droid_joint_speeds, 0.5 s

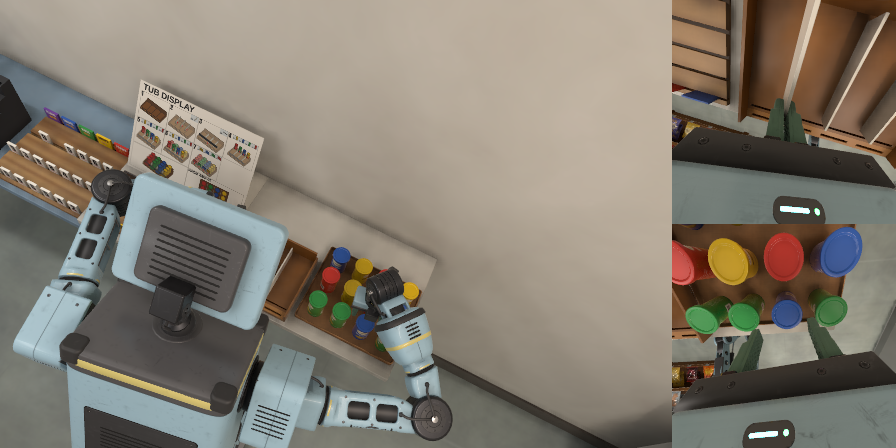R joints 75 83 -33 127 -85 106 -137, 360 -402 1001, 0 0 -100, 0 -100 0, 63. L joints 120 15 -94 106 -92 96 -98, 433 36 943, 8 17 -98, -15 -97 -18, 3. Torso joints 413. Base. Camera -170 -263 2335, 50 2 -86, 28 -95 14

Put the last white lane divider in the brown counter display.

[0.00, 0.00, 0.00, 0.00, 0.00, 0.00, 0.00, 0.43, -0.09, -0.01, -0.08, -0.01, -0.11, -0.08, 0.01, 1.00, 0.000, 0.000, 0.000, 0.000]
